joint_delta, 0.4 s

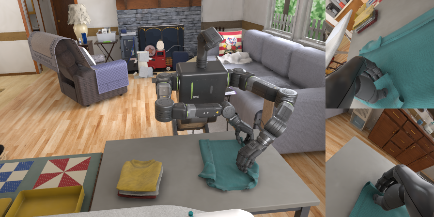R joints 95 9 -92 99 81 -52 7, 395 153 815, 0 -2 -100, 9 100 -2, 11, tips 15 33 124, 21 59 126, 4 59 125, -12 59 122, -28 61 109. L joints 92 31 -86 71 112 -61 -49, 597 89 818, 1 -2 -100, -15 99 -2, 25, tips 15 -26 125, 21 -66 125, 4 -66 126, -13 -66 121, -28 -72 110. Torso joints 183. Base. Camera 1477 -327 1547, -90 6 -42, 8 100 -4

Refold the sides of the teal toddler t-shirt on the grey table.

R498508500508498501500489t500506501i500491500m500492500r500492500l500492500 L495507504500502498491481t500489500i500509500m500510500r500508500l500508500 B500500500
